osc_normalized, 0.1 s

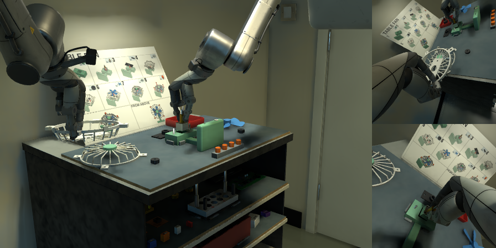R 627 -31 82, 1 2 -100, 99 14 1, 1, tips 16 37 134, 17 61 135, 7 49 68, -11 46 60. L 521 345 132, 0 0 -100, -77 64 0, 7, tips 16 -34 134, 17 -66 136, 7 -48 67, -11 -47 60. Camera -245 675 346, 75 -62 -25, -64 -77 -2

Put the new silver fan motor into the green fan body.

[-0.001, -0.003, -0.014, 0.000, 0.000, 0.000, 1.00, 0.000, 0.000, 0.000, 0.000, 0.000, 0.000, 0.000, 0.000, 0.000, 0.000, 0.000, 0.000, 0.000, 0.000, 0.000, 0.000, 0.000, 0.000, 1.00, 0.000, 0.000, 0.000, 0.000, 0.000, 0.000, 0.000, 0.000, 0.000, 0.000, 0.000, 0.000]
